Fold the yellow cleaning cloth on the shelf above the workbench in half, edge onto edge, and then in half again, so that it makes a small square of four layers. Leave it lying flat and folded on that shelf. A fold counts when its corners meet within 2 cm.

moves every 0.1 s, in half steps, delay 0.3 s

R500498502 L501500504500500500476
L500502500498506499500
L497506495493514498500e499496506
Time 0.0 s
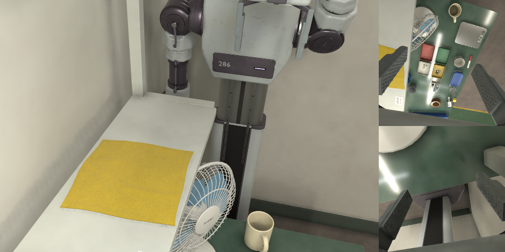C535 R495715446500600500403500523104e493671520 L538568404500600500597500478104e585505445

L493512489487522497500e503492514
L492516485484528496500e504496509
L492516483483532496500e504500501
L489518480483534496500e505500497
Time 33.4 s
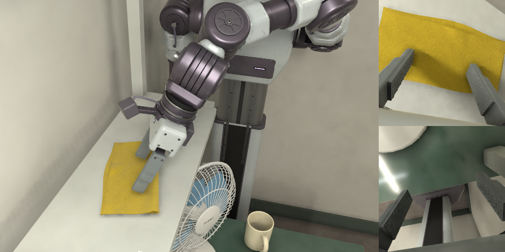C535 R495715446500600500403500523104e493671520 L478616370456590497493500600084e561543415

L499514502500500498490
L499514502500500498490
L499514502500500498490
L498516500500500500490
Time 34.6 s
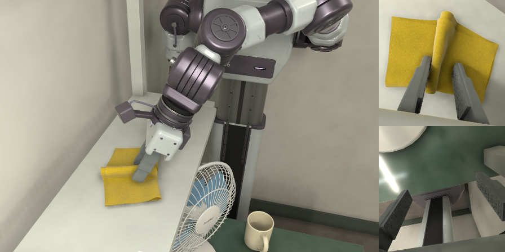C535 R495716446500600500403500523104e493671520 L477619370456590497494500600027e560545414

L504506501500500500491
L502506501500500498494
L502504501500500498495
hold
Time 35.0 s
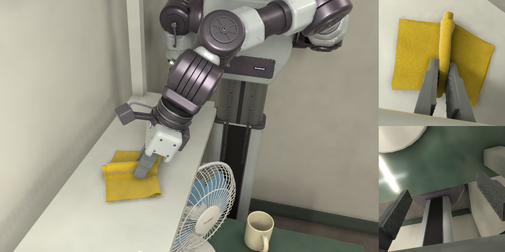C535 R495716446500600500403500523104e493671520 L477619370456590497493500600009e560545414

hold
hold
hold
hold
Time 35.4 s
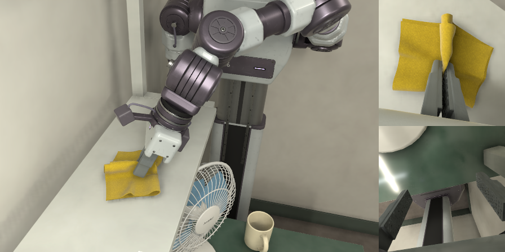C535 R495716446500600500403500523104e493671520 L477620370456590497493500600003e559545414

L503502503500500500490
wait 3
L502500501
L502496501
L502488501499500502500
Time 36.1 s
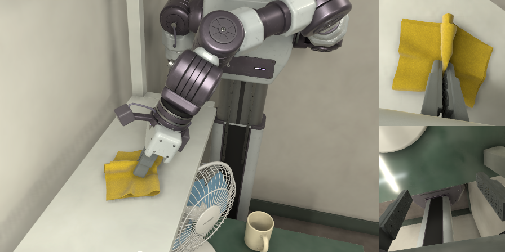C535 R495716446500600500403500523104e493671520 L477620370456590497494500600003e560545414

L503476503499500504500
L503464503500500508500
L503456503500500508500
L503450503500500508500
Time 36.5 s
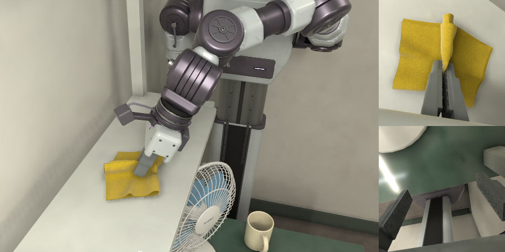C535 R495716446500600500403500523104e493671520 L476617370455589497493501600003e561544414

L502448501499500506500
L502452501495500503500
L502460501490500500500
L503476503492500500500
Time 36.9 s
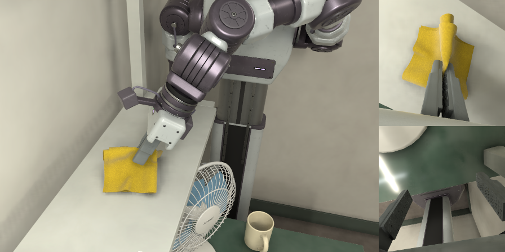C535 R495716446500600500403500523104e493671520 L476609370451587497493500600003e564540415

L503490503496500499500
hold
hold
hold
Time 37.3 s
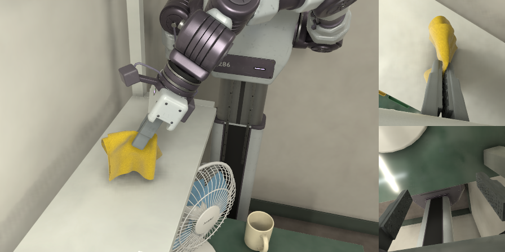C535 R495716446500600500403500523104e493671520 L477602370450586492493505600003e565536417

hold
L501500504
hold
hold
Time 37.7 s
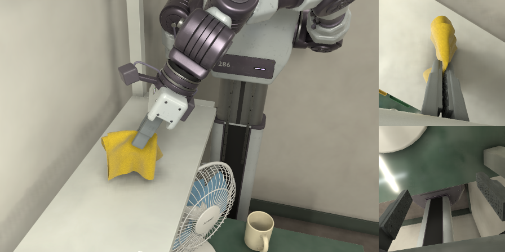C535 R495716446500600500403500523104e493671520 L477603370451587492493505600003e565536417

hold
hold
hold
hold
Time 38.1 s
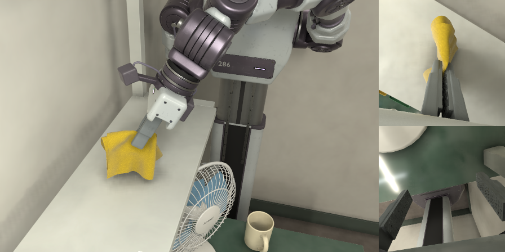C535 R495716446500600500403500523104e493671520 L476603370451587492493506600003e565536417

hold
L502500501485498498500
L504500499470498495500
L504498499461498493500
L506498499461496493500
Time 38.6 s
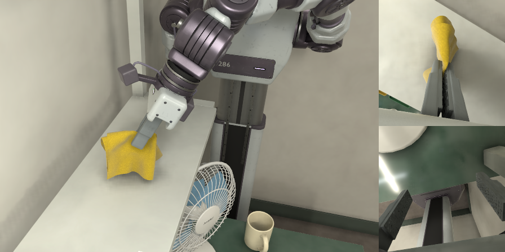C535 R495716446500600500403500523104e493671520 L476603370451587489493509599003e565535418

L505498497461496493500
L503498495463498493500
L503498497463498493500e480490519
L503496497464496495500
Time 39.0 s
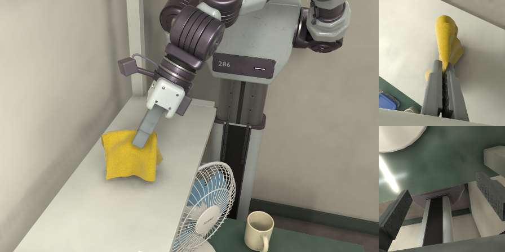C535 R495716446500600500403500523104e493671520 L477603369456582464492536593003e564529423

L504496499461496493500e478502512
L506496499461496493500e475510506
L506496499463496493500e473514507
L504494499463496493500e467516508
